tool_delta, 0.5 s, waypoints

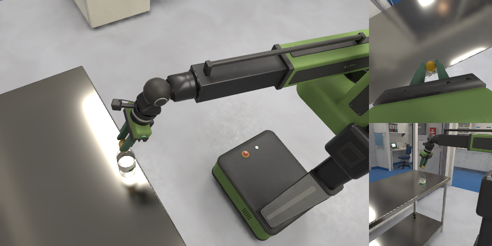R -105 839 419, -39 91 -13, -32 0 95, 31. Camera 1079, 9 85 51, 99 -11 0

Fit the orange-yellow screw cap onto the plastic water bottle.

R494500514500500500497
